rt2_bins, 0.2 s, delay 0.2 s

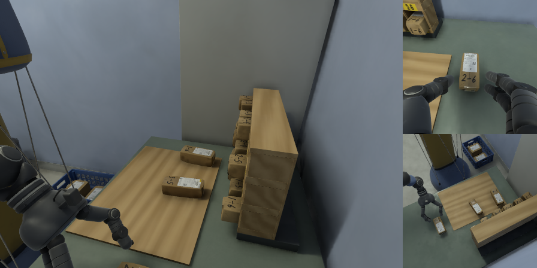R 763 -372 84, 70 -4 -72, -5 -100 0, 67, tips 0 -46 177, 15 44 178, -15 44 178. Base. Camera 972 -593 503, -15 87 -47, 98 18 2

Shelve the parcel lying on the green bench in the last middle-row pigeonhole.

0 129 128 121 131 128 128 141 128 128 128 128 128 128 128 128 128 128 128 128
